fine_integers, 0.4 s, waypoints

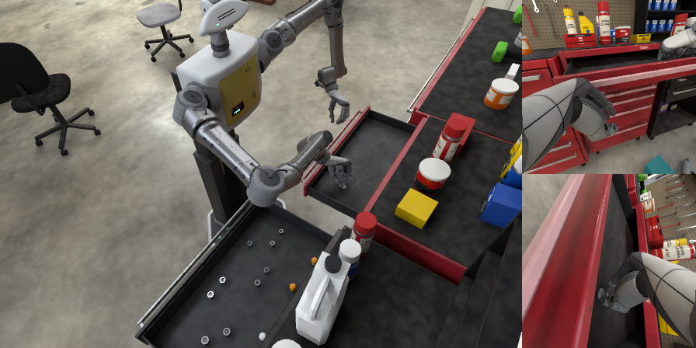R 571 57 124, 50 -27 -82, 47 88 0, 0, tips 17 39 134, 17 62 135, 7 48 69, -11 45 62. L 349 401 99, 15 -55 -82, -98 0 -17, 14, tips 16 -36 134, 25 -65 135, 6 -65 135, -11 -66 131. Camera 882 -773 1250, -43 47 -77, 80 60 -8
57114,5715,12361,6169,24706,-1972,0,1669,3947,13446,1749,6199,13541,702,4833,6933,-1054,4539,6208,34856,40068,9937,18970,-19978,7525,1363,1605,-3553,13445,2453,-6525,13501,639,-6546,13502,-1124,-6572,13134

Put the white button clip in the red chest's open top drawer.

57122,5716,12329,6165,24707,-1970,333,1608,3631,13447,1687,6532,13539,691,4794,7009,-1049,4459,6251,34859,40074,9938,18970,-19978,7526,1388,1641,-3525,13454,2452,-6540,13506,637,-6560,13508,-1126,-6656,13138
